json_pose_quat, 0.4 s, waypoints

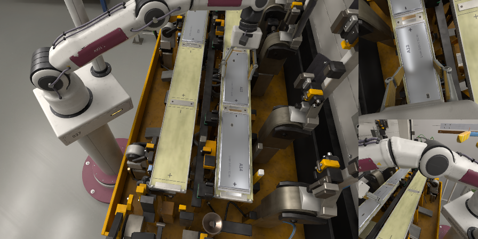R 346 583 324, 23 -23 -95, -70 -71 0, 92. Camera 713 14 1014, -41 32 -85, 60 80 1
{"arm": {"position": [0.346, 0.583, 0.324], "rotation": [0.062, 0.912, -0.376, 0.153], "gripper": 0.092}}

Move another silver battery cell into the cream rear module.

{"arm": {"position": [0.346, 0.583, 0.323], "gripper": 0.108}}
